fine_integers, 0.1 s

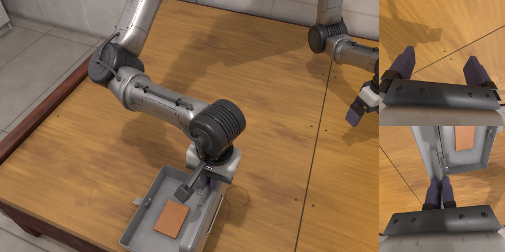R 527 -352 237, -1 -1 -100, -71 -71 2, 8. L 451 183 145, 0 0 -100, 0 -100 0, 94. Camera 823 -515 803, -60 24 -76, 37 93 0
52710,-35219,23654,28912,-11979,-163,779,45126,18299,14490,-31413,2,0,9400

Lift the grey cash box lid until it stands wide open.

52968,-34738,23651,28642,-11720,-341,591,45073,18327,14502,-31416,-4,0,9400
